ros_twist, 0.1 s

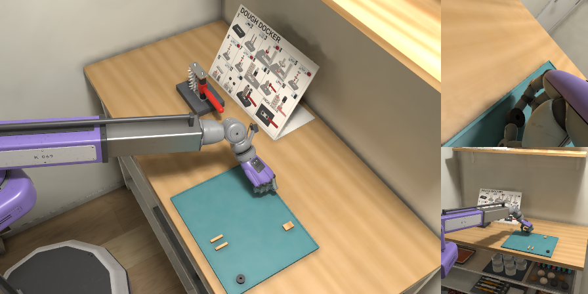R 668 -491 19, 0 0 -100, 7 -100 0, 4, tips 18 29 104, 18 64 105, 7 33 73, -8 29 66, -17 31 58. Base. Camera 29 -940 1172, 45 44 -78, 70 -71 0

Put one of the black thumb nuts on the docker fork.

twist: {linear: {x: 0.007, y: 0.025, z: 0.078}, angular: {x: 0.00, y: 0.00, z: 0.18}}
gripper: {position: 0.000}
thumb: {thumb_x: 0.000, thumb_y: 0.000, thumb_z: 0.000}
index: {index_x: 0.000, index_y: 0.000, index_z: 0.000}
middle: {middle_x: 0.000, middle_y: 0.000, middle_z: 0.000}
ring: {ring_x: 0.000, ring_y: 0.000, ring_z: 0.000}
little: {little_x: 0.000, little_y: 0.000, little_z: 0.000}
cmd_vel: {linear: {x: 0.000, y: 0.000}, angular: {z: 0.00}}
